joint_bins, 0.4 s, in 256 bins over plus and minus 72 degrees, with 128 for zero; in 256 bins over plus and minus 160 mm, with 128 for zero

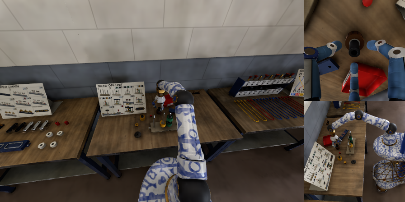R joints 8 59 21 60 -20 64 -2, 666 23 936, 0 0 -100, 97 24 0, 56, tips 0 -36 147, 31 18 147, -31 18 147. Torso joints 591. Base. Camera 23 145 1621, 73 -6 -68, -8 -100 0

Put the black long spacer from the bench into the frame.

128 128 128 128 128 128 128 95 128 130 128 126 126 128 130 127 128 128 128 128 128
